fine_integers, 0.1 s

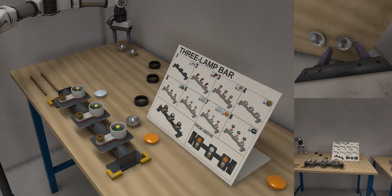R 911 110 48, 0 -1 -100, -49 87 -1, 70. Base. Camera 73 -1262 711, 50 68 -54, 80 -59 -1
91123,11018,4807,-7947,30380,-130,6996,0,0,0

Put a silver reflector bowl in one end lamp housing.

91097,10987,4811,-7941,30350,-110,6996,2,0,0
